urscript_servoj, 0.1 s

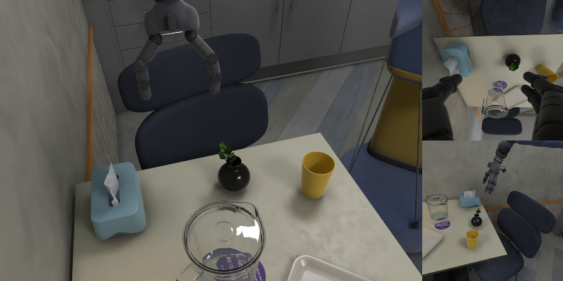R joints -31 123 34 94 -62 30 -5, 799 -539 269, 27 22 -94, -64 77 -1, 127, tips 0 -76 177, 15 74 178, -15 74 178. Torso joints 496. Camera 1302 -130 716, -60 -40 -69, -52 86 -5
servoj([-0.5489, 2.1486, 0.5898, 1.6468, -1.0867, 0.5320, -0.0872])
rq_move(42)
set_thumb([0.000, -0.076, 0.177])
set_index([0.015, 0.074, 0.178])
set_middle([-0.015, 0.074, 0.178])
set_torso([0.496])

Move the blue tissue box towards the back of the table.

servoj([-0.5370, 2.1516, 0.5897, 1.6617, -1.1027, 0.5450, -0.0779])
rq_move(41)
set_thumb([0.000, -0.077, 0.176])
set_index([0.015, 0.075, 0.178])
set_middle([-0.015, 0.075, 0.178])
